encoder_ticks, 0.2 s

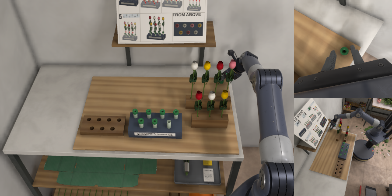R joints 45 79 32 31 50 -63, 646 -459 852, 54 2 -84, 4 -100 0, 42. Torso joints 529. Base. Camera -80 624 2014, 55 -42 -72, -65 -76 -5
2559,2942,2409,2400,2621,1333,42,529,0,0,2048

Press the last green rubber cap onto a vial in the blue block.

2559,2941,2410,2400,2620,1332,42,529,0,0,2048
